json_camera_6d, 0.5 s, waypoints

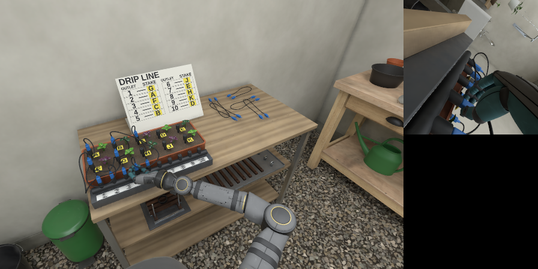R -251 130 821, -55 -44 71, -84 24 -50, 7, tips 10 30 104, 20 48 105, 5 50 106. Base. Camera 1544, 0 -78 -63
{"arm": {"position": [-0.251, 0.130, 0.821], "rotation": [-0.051, 0.866, 0.498, -0.835, 0.237, -0.496], "gripper": 0.007, "thumb": [0.010, 0.030, 0.104], "index": [0.020, 0.048, 0.105], "middle": [0.005, 0.050, 0.106]}, "base": [0.000, 0.000, 0.000]}

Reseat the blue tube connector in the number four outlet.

{"arm": {"position": [-0.250, 0.127, 0.820], "rotation": [-0.051, 0.866, 0.498, -0.835, 0.237, -0.497], "gripper": 0.000, "thumb": [0.016, 0.059, 0.090], "index": [0.016, 0.029, 0.096], "middle": [0.004, 0.038, 0.101]}, "base": [0.000, 0.000, 0.000]}
